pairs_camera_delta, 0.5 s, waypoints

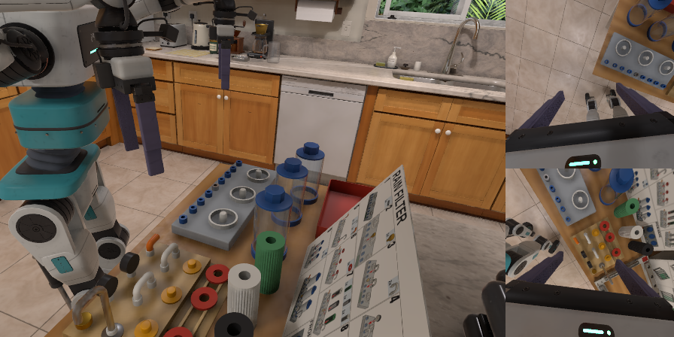R -196 -25 567, 3 91 42, 57 33 -76, 128. L -94 -287 1039, -6 88 47, 15 47 -87, 128. Base. Camera 536, 5 -88 -47

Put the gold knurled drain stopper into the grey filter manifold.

R: position x=-13 y=+37 z=-42 rotation rx=+2.0 ry=-28.3 rz=-12.7 | L: position x=+0 y=+0 z=+0 | base forward=+0 left=+0 turn_left=+0.0
